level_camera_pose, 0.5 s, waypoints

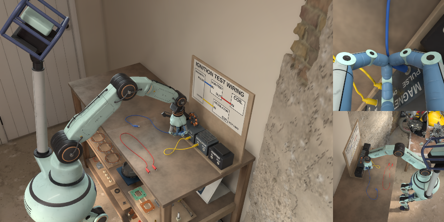R 82 1221 1458, 5 100 3, 84 -6 53, 2, tips 0 -9 132, 9 4 132, -9 2 132. Base. Camera 1258, 1 59 81, 100 -1 0
R521805615505600503584494553002t500500500i500500500m500500500 B500500500

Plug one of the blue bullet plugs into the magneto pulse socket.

R522805615507600504584492553000t500506496i492497495m507499496
